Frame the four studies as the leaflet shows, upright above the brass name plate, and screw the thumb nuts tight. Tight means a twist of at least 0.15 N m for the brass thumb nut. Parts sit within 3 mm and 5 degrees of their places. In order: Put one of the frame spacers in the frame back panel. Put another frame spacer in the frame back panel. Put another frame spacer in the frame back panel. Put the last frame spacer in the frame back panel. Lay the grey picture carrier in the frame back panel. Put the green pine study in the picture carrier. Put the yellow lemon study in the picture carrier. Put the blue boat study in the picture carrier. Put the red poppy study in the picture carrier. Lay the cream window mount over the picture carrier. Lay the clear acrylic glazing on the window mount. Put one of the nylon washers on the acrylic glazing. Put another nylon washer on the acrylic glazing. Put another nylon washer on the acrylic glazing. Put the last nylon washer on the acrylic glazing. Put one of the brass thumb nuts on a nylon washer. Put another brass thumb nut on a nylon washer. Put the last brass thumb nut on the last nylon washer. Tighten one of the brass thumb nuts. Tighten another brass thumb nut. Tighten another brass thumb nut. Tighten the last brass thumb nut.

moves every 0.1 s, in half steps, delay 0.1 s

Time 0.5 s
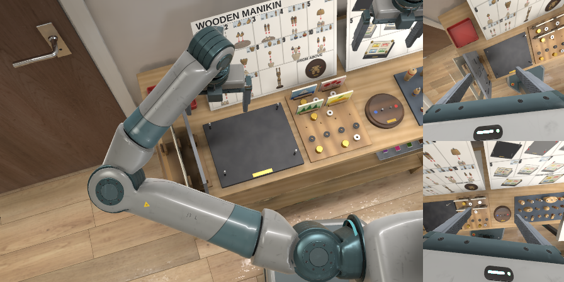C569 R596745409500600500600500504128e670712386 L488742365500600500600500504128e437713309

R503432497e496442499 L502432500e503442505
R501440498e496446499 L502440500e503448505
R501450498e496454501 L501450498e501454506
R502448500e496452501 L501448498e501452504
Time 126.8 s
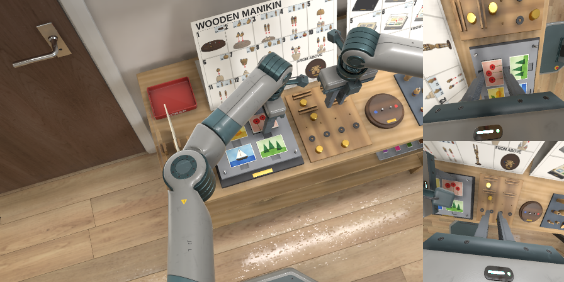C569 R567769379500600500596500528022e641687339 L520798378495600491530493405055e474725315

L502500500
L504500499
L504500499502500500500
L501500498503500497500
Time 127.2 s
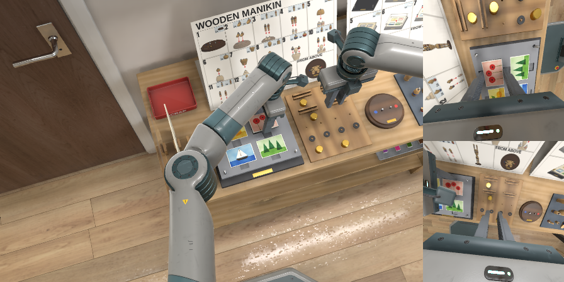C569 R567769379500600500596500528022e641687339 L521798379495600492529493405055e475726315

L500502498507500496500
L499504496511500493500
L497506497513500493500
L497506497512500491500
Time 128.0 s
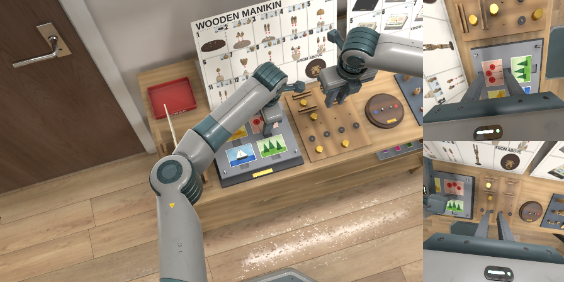C569 R567769379500600500596500528022e641687339 L521800379500600500529500404055e466729313

hold
L499500496500500498514
L497500497500500498505
hold
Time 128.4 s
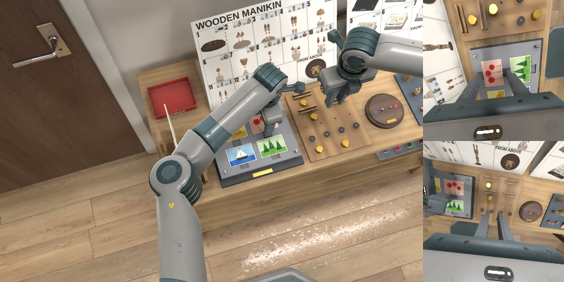C569 R567769379500600500596500528022e641687339 L521800378501600500529500404065e466729313

L496498501502500500500
hold
hold
hold
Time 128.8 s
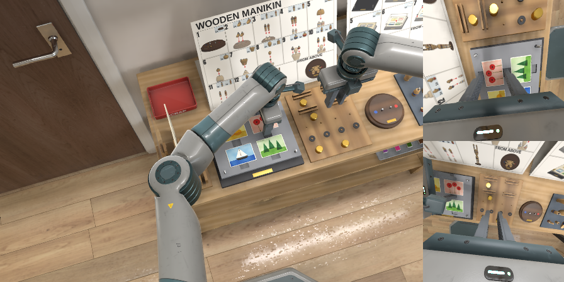C569 R567769379500600499596500528022e641687339 L521800379501600501529500404060e465729313

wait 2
L499498496
L499486496
L499464496e502474508
L497434497500502500500
L495404495500504500500
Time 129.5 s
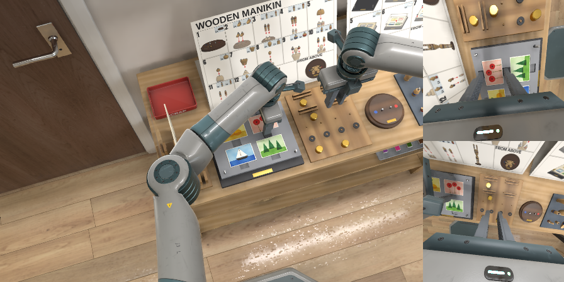C569 R567769379500600500596500528022e641687339 L521796379501600501529501404060e464726313

L485388487500516500500
L466382477500532500500
L447384465498550500500
L432388456498564500500
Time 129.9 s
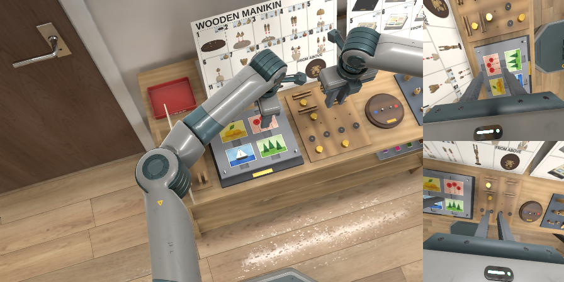C569 R567769379500600499596501528022e641687339 L518781377501600501518501402060e460719314

L423392452498572500500
L419394451498576500500
L414402448498578500500e413446471
L405410445498582500500e407446464
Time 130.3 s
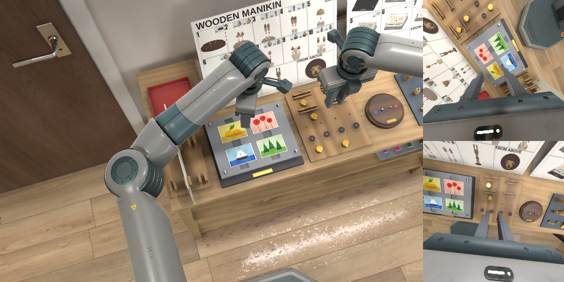C569 R567769379500600499596500528022e641687339 L504762369501600501474501403060e443708310

Re493500504 L394428441498584500500e399438454
L385450439498584500500e392450445
L378470436500582500500
L376486437498580500500
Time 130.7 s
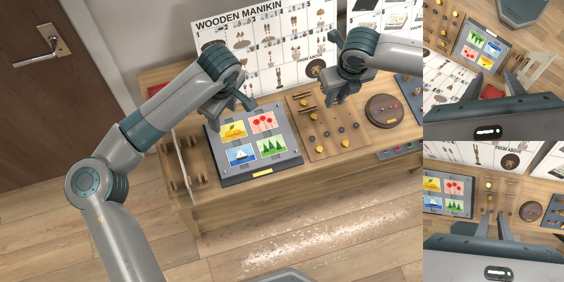C569 R567769379500600499596501528022e641686339 L487752360501600501434501425060e426700302

L377498439498578500500
L381504440498574500500
L395504447500564500500
L416502456500550500500
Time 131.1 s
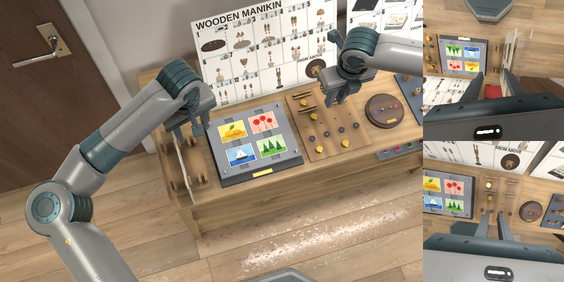C569 R567769379500600499596500528022e641686339 L468752351501600500409501458060e410701290

L442500471500536502500
L467500483
hold
hold
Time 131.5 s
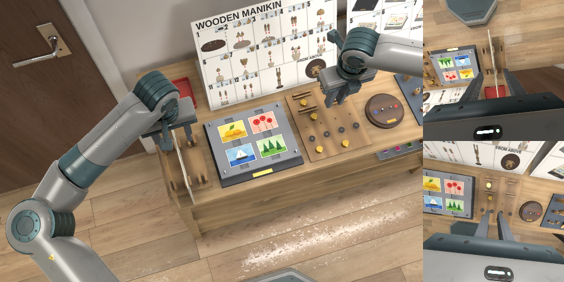C569 R567769379500600500596500528022e641686339 L461752347500600500404500472060e405702285

hold
hold
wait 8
L501498498500500500472
hold
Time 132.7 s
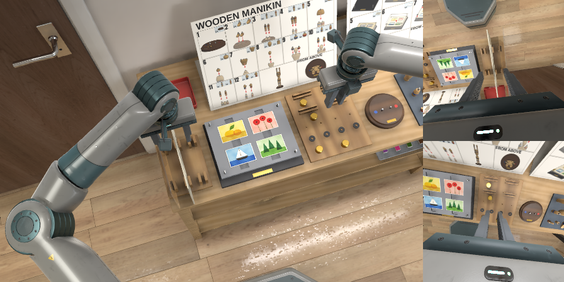C569 R567769379500600500596500528022e641686339 L461753347500600500404500472060e405702285

hold
hold
L500506498
L498522499
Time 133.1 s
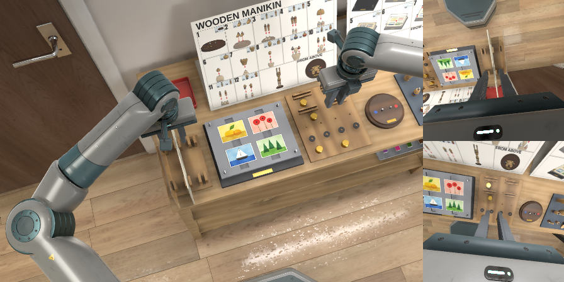C569 R567769379500600500596500528022e641686339 L461753347500600500404500472032e405702285

L498540499
L498550499e497524497
L500550500
L500542500
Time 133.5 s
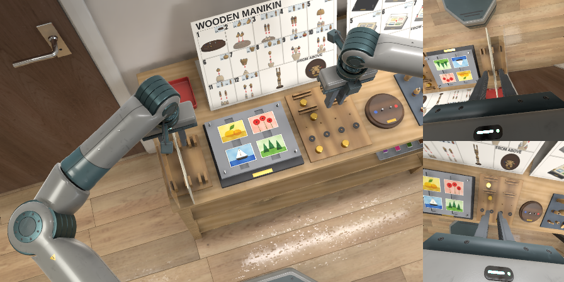C569 R567769379500600500596500528022e641687339 L461760348500600500404500472032e405705285

L501530498
hold
hold
L500500498
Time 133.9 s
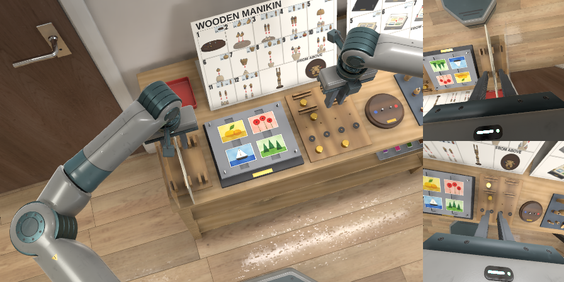C569 R567769379500600500596500528022e641687339 L461764347500600500404500472032e404707285

hold
hold
L500498498500500500468
hold
hold
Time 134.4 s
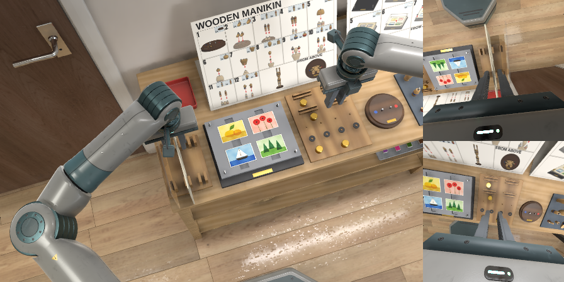C569 R567769379500600500596500528022e641687339 L461764348500600500404500472009e404707285

hold
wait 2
L500476498
L501452498
L504426499501498498500
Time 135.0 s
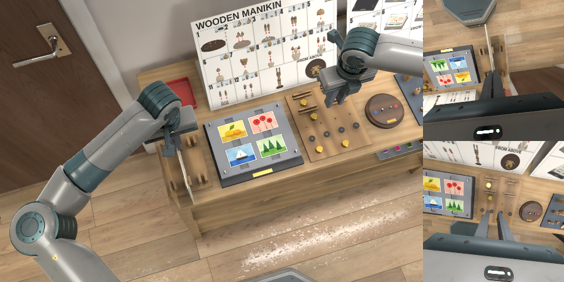C569 R567769379500600500596500528022e641687339 L461761348500600500404500472002e404706285

L515416503503496497500
L550422519516486490500
L590436534531474482500
L618454540542464476500e513500513
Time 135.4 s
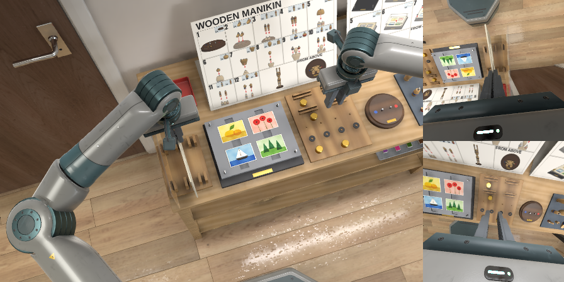C569 R567769379500600500596500528022e641687339 L465750349503600504405504468002e406701286

L631468539549460472500
L628484529550456470500
L621500517552456469500
L610514503554456469500
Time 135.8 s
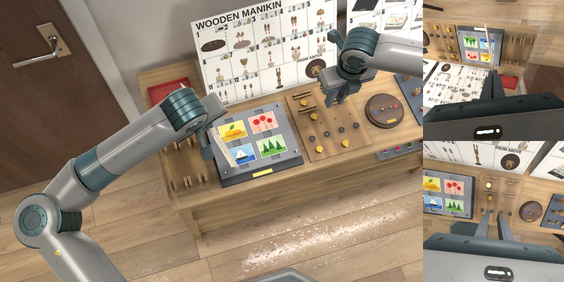C569 R567769379500600500596500528022e641687339 L484746356511594532416526452002e408702288

L602526490554456469500
L595532484554456467500
L588538481554456467500
L578544482554456467500
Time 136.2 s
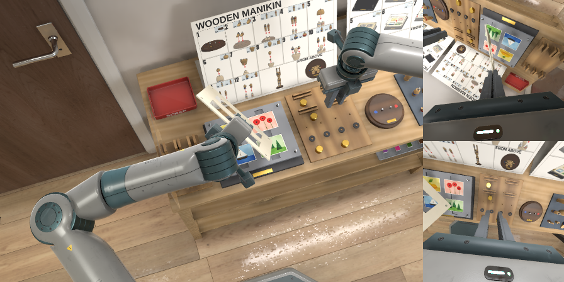C569 R567769379500600500596500528022e641687339 L500751355513578562436554445002e411713290

L568548482554456467500
L556552483554456467500
L545558481554454469500
L537562481556454468500
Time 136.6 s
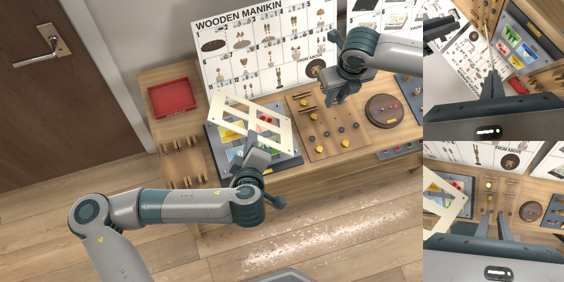C569 R567769379500600500596500528022e641687339 L511760353507554584461578452002e421734293

L530568480556454468500
L526574479555454471500e596658446
L522580478553456471500e595662422
L514582480546462477500e585656400
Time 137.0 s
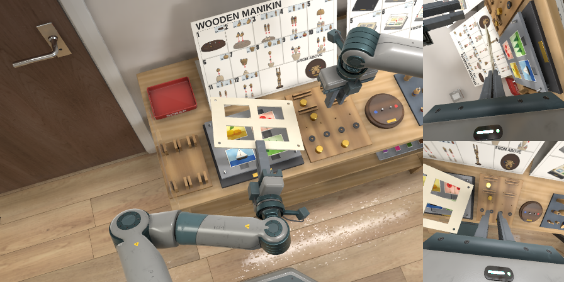C569 R567769379500600500596500528022e641687339 L516771351490528596486595471002e437760289

L506584482539470481500e570640389
L501578487530478487500e552612397
L496568491522484491500e537576423
L495546495513490495500e522542454
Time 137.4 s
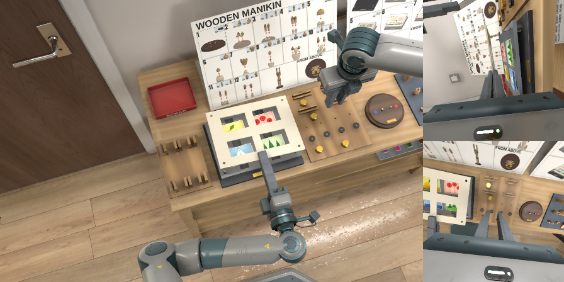C569 R567769379500600500596500528022e641687339 L517785349475509596500600490002e449783274

hold
hold
hold
L500498498
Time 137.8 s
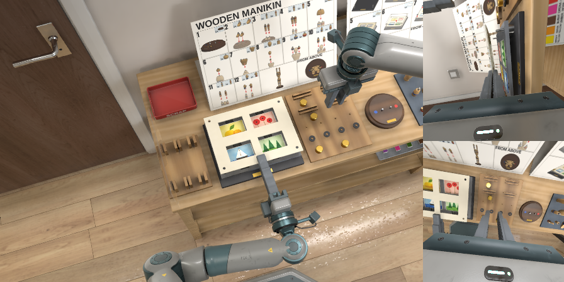C569 R567769379500600500596500528022e641687339 L517789349473506596501600494002e452788268

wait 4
L500500498
L500504498
L500510498
L499512496500498498500
L499514496
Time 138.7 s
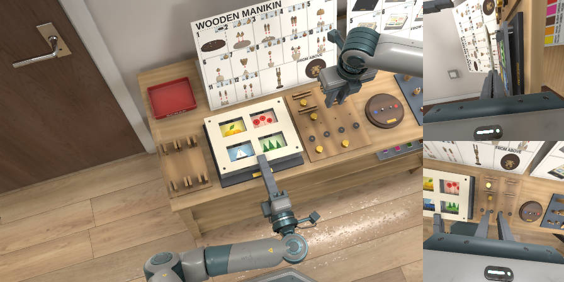C569 R567769379500600500596500528022e641687339 L517790349473506596501600494002e453789267

L500514498
L500514498
L498514499
L498514499
